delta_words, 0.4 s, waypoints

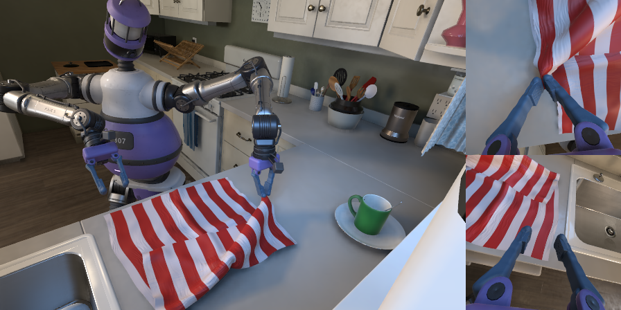R -302 447 586, 50 62 -61, -77 0 -63, 42. L 131 485 644, 10 98 -15, -82 0 -58, 2. Camera 1471, 3 49 87, 100 -7 0

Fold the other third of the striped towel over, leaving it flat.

R right 0 L right 4 down 36 away 6 tipaway 0 open 3
